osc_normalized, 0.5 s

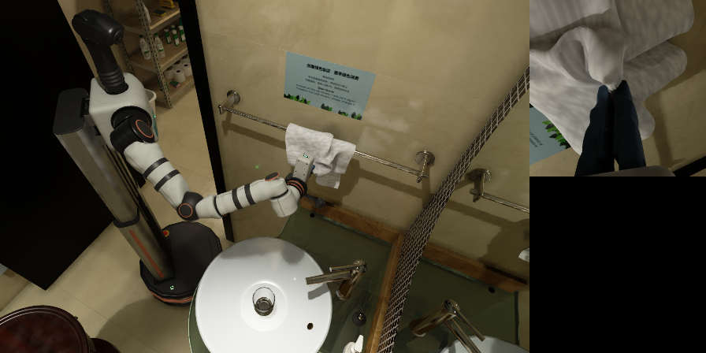R 588 -327 419, 71 65 -27, -20 -18 -96, 5. Camera 239 -904 1180, 20 60 -77, 95 -31 0

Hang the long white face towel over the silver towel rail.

[-0.018, 0.043, -0.033, 0.000, 0.000, 0.000, 0.99]
